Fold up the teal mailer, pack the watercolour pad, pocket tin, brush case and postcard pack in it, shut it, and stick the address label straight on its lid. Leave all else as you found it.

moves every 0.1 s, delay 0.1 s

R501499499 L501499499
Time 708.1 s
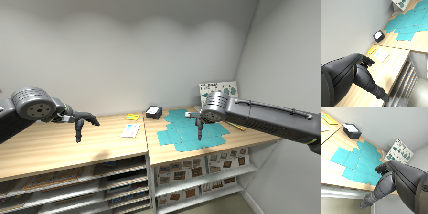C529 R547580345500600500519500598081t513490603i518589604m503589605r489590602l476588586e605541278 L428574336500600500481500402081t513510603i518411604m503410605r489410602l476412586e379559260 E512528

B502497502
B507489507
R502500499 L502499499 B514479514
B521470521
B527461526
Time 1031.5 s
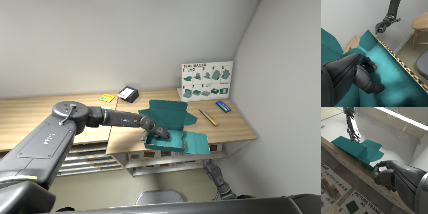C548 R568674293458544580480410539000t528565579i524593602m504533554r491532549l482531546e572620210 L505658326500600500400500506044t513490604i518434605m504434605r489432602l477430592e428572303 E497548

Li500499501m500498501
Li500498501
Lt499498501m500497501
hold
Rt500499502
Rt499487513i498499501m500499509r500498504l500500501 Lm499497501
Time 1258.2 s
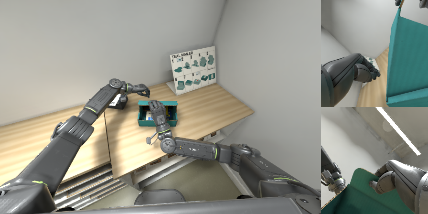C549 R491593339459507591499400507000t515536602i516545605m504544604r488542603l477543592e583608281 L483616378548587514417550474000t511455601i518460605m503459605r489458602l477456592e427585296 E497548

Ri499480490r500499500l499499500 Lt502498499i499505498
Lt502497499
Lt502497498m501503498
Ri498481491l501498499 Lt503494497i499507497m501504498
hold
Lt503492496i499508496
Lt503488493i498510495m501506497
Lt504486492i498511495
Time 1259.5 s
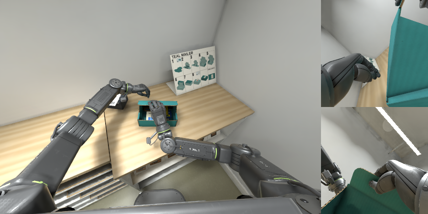C549 R491593339459507591499400507000t515536602i518545606m504543604r488542603l476543592e583608281 L483616378548587514417550474000t513453600i518463603m505460605r489457602l477456592e427585296 E497548

R500502496 L501499499500501502500t501523505i502476504m499478502r499479502l497480502
R500503495 L502500499500501503500t500537505i502467503m499469502r499470500l500471500
R500504495 L502500498499501503500t499544506i500467503m499469502r500478499l501480499
R501504495 L502501498499501503500t501538504i499476501m500480500r502488498l501488498
R501504495 L502500498499501503500i498489498m500492498r501494499l501494498
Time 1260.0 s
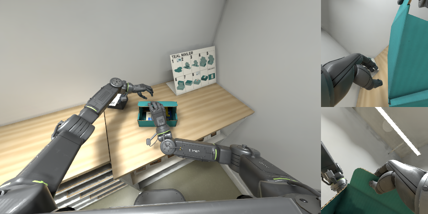C549 R491594338458507591499400507000t515536602i518545606m504544604r488542603l476543592e583608281 L484616378545588513415547475049t512490605i518431607m503428606r489429603l476428593e428584297 E497548

R501503495 L502500499500501503500m500497499
R501502494 L502499499500501503500r500497500
R501501493 L502500499499501503500i500498500
R501500493 L501500499499501503500
R501500493 L502500499499501503500
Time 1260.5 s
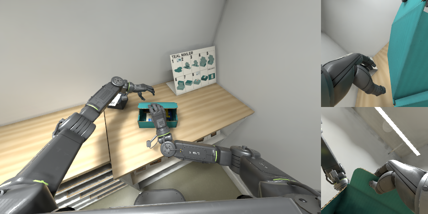C549 R491596336458507591499400507000t515536602i518545606m503544604r488542603l476543592e584609280 L484616378542590511413543476059t512496604i517425605m503425605r489425602l477424591e429582298 E497548

R501500493t500525486i498481490l502499500 L502500499499501504500
R501499493
R500499492 L502499498500501503500
R500499492 L502500498500501503500
R500500492 L502501498499501503500
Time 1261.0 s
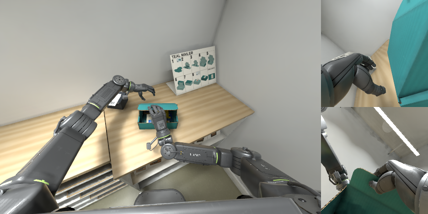C549 R491596334459507591499400507000t515535602i519545605m504544604r488542603l477544593e584610279 L485617378538592510411539476059t512496604i517425605m503425605r489425602l477424591e430581299 E497548

R500500493 L502505498499501504500
R500500494 L503508498499501505500
L503510498499501505500
R500499498 L504510498499501505500
R500499499 L503511497499501505500
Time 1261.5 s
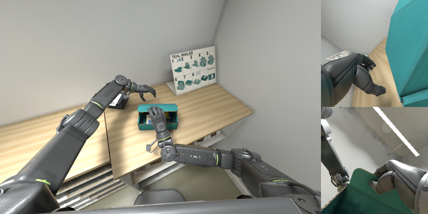C549 R491596332459507591499400507000t515535602i519545605m504544604r488542603l477544593e584610278 L486620378533594508409534477059t512496604i517425605m503425605r489425602l477424591e433580300 E497548

L503511497499501505500
L503512497499502505500
R500499499 L503511497499501505500
L503511497499501506500
L503511496499501506500
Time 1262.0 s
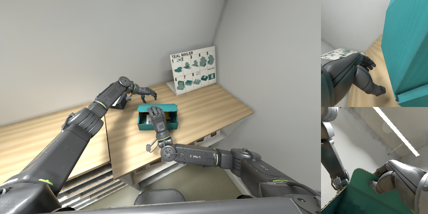C549 R491596332459507591499400507000t515535602i519545605m504544604r488542603l477544593e584610278 L486625378526596506406527478059t512496604i517425605m503425605r489425602l477424591e436579301 E497548

R500499500r501497499 L504511496499501505500
L503511497499501505500
L502508497
hold
hold
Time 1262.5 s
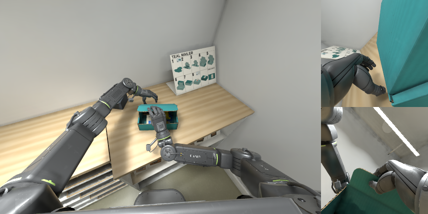C549 R491596333459507591499400507000t515535602i519545605m504544604r488542604l477544593e584610278 L487630377520598504404521479059t512496604i517425605m503425605r489425602l477424591e440579302 E497548

L500499498
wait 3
L501498495500502500500
L502498493500504500500
L502498491500505500500
L503497490500505500500
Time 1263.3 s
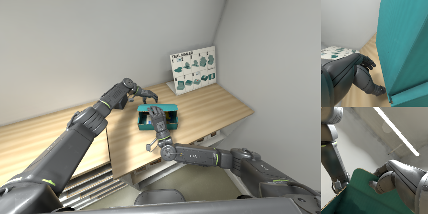C549 R491596333459507591499400507000t515535602i519545605m504544604r488542604l477544593e584610278 L488629376520598503404521482059t512496604i517425605m503425605r489425602l477424591e440579302 E497548

L503497490500506500500
L502498490500506500500
L502498492e499497501
R500499499 L501498493
R500497501502501501500 L500498494
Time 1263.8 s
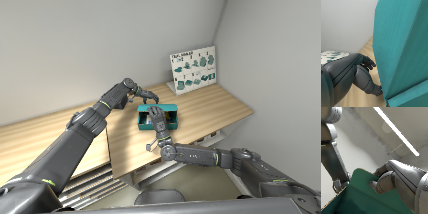C549 R491596333459507591499400507000t515535602i519545605m504544604r488542604l477544593e584610278 L489629374520598502403521488059t512496604i517425605m503425605r489425602l477424591e438579302 E497548

R500496503 L500499495
R500494504503501501500 L500499496
R500494505504500501500
R500494505504500501500
R500494505504500501500 Lt501500500
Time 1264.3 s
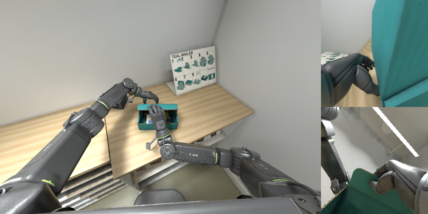C549 R491594335459504591499400504000t515535602i519545605m504543604r488541603l477544593e583609279 L489629373520598502403521489059t512496604i517425605m503425605r489425602l477424591e437579301 E497548

R500494505504501500500
R500494506504501500500
R500495506504501501500
R500495506504500501500
R500496507504500501500i497480490m500495498r501499499l500498499 Lt502500500
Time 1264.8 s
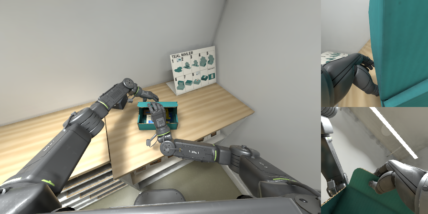C549 R491592337459501591499400500000t515535602i519545605m504543604r488541603l477544593e583608281 L489629373521598502403521489059t512496604i517425605m503425605r489425602l477424591e437579301 E497548

R500496507504500501500
R500496507504501501500
R500497507504501501500m501495497r501496498
R501497507504500501500
R501497507504500501500
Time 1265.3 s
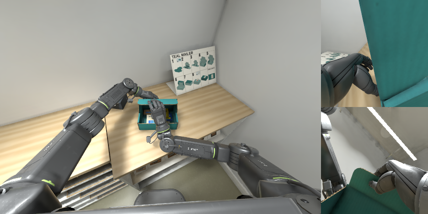C549 R491591340459497591499400496000t515535602i518545605m503543605r489541603l476543592e582607283 L489629373521598502403521489058t512496604i517425605m503425605r489425602l477424591e437579302 E497548

R501499505 Lt503501500
hold
R500502501
R500504501
R501504501501500501500
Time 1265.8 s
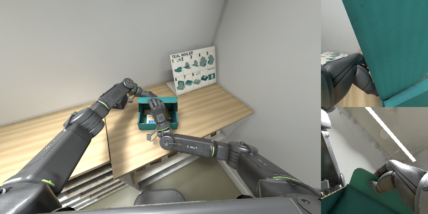C549 R491590342459495591499400494000t515535602i518545605m504543605r489541603l476543592e582607284 L489629373521598502403521489059t512496604i517425605m503425605r489425602l477424591e437579302 E497548

R501505501
R501504500
R501505500
R500506501 Lt503501501
R500506501
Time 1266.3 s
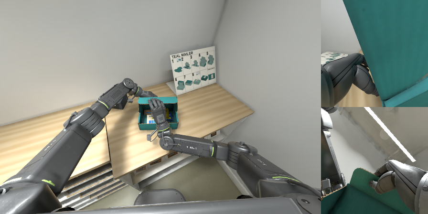C548 R491592342459494591499400493000t515536602i518545606m504544605r489543603l476544592e581607284 L489629373521598502403521489059t512496604i517425605m503425605r489425602l477424591e437579302 E497548

R500507502l502497499
R500507502 Lt502500500i500501500
R500508502 Lt502494500i500504500m500502500
R500508502 Lt502487500i500507500m500504500
R500508502 Lt503482499i500509500m500505499
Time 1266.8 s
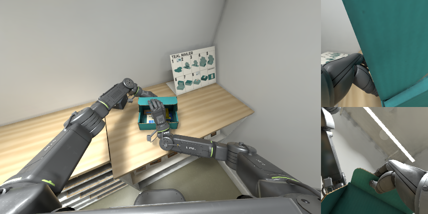C548 R491594342459493591500400492000t515537602i518546606m504545605r488544604l477545593e581608284 L489629373521598502403521489054t510494605i517427605m503427605r489425602l477424591e438579302 E497548

R500508502 Lt503487499i500505500m500502500
Lt503496500i500501500m500499500
Rt500524486m500492496r502492497 Lt502504500i501498500
Lt502507500i501497500m500498500
Lt502507500i501497500m500498500
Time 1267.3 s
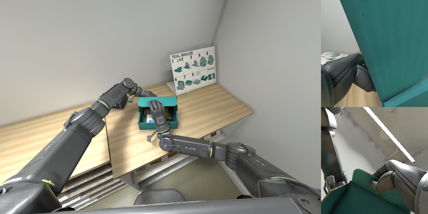C548 R491595342459493591500400492000t514536602i518545606m504545605r488545604l477545593e580608284 L489628373521598502403521489044t510485604i517430605m503428605r489425602l477424591e437579302 E497548

R500503501 Lt502507500
Li501497500
R500504502 Lt503506500m500499500
R501506502
R501508503r502491496 Li500498500
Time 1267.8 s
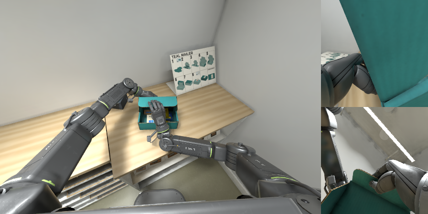C548 R491595342459493591500400492000t514536602i518545606m504545605r488545605l477545593e580608284 L489628373521598502403521489052t510491604i517428605m503426605r489425602l477424591e437579302 E497548

R501509503
R500510504
R500510504
R500509504t502527484i498482491l501498499
R500509504 Lt503504500
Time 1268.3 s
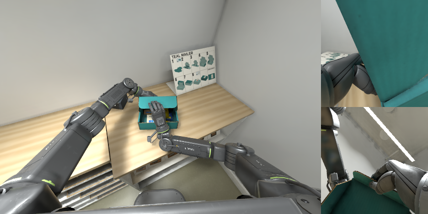C548 R491598343460493591500400492000t513533603i518543605m504545605r488546605l477544592e579608283 L489628373521598502403521489053t510492604i517427605m503426605r489425602l477424591e438579302 E497548

R500508505
R500508505
R500508506t503528484i498484492r503488495l500499500
R500509507
R500510507
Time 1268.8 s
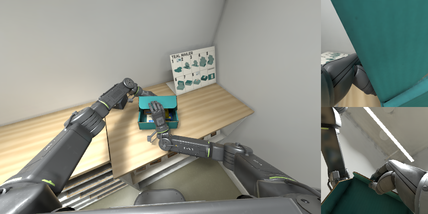C548 R491599344460491591500400490000t513533603i518544605m504547605r488548605l476545593e578609284 L489628373521598502403521489054t508493604i516427605m503426605r489425602l477424591e438579302 E497548

R500510508t503526486m500490495r502488495l501496498 Lt504503501
R500510509
R500511510
R501511510e496503498
R501512510
